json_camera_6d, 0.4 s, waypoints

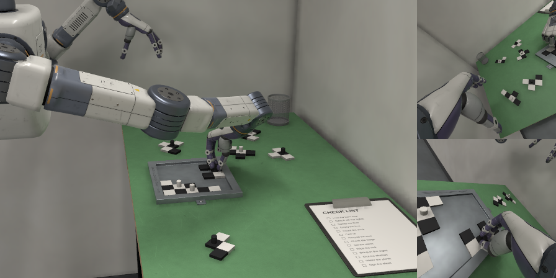R 24 72 1541, -9 93 36, -66 -33 67, 5, tips 15 35 124, 24 55 125, 6 56 125, -10 41 60, -21 41 55. L -220 -274 1778, 0 94 35, -98 7 -18, 96, tips 15 12 123, 21 -106 124, 4 -106 125, -13 -107 122, -28 -104 102. Base. Camera 1432, 0 -94 -35
{"right": {"position": [0.024, 0.072, 1.541], "rotation": [-0.744, 0.175, -0.645, -0.662, -0.328, 0.674], "gripper": 0.005, "thumb": [0.015, 0.035, 0.124], "index": [0.024, 0.055, 0.125], "middle": [0.006, 0.056, 0.125], "ring": [-0.010, 0.041, 0.060], "little": [-0.021, 0.041, 0.055]}, "left": {"position": [-0.220, -0.274, 1.778], "rotation": [0.195, 0.339, -0.920, -0.981, 0.067, -0.183], "gripper": 0.096, "thumb": [0.015, 0.012, 0.123], "index": [0.021, -0.106, 0.124], "middle": [0.004, -0.106, 0.125], "ring": [-0.013, -0.107, 0.122], "little": [-0.028, -0.104, 0.102]}, "base": [0.000, 0.000, 0.000]}

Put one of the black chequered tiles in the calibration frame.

{"right": {"position": [0.024, 0.072, 1.541], "rotation": [-0.743, 0.174, -0.646, -0.662, -0.330, 0.673], "gripper": 0.018, "thumb": [0.015, 0.027, 0.124], "index": [0.025, 0.064, 0.126], "middle": [0.006, 0.065, 0.126], "ring": [-0.010, 0.041, 0.060], "little": [-0.021, 0.041, 0.055]}, "left": {"position": [-0.220, -0.274, 1.778], "rotation": [0.195, 0.339, -0.920, -0.981, 0.067, -0.183], "gripper": 0.096, "thumb": [0.015, 0.012, 0.123], "index": [0.021, -0.106, 0.124], "middle": [0.004, -0.106, 0.125], "ring": [-0.013, -0.107, 0.122], "little": [-0.028, -0.104, 0.102]}, "base": [0.000, 0.000, 0.000]}
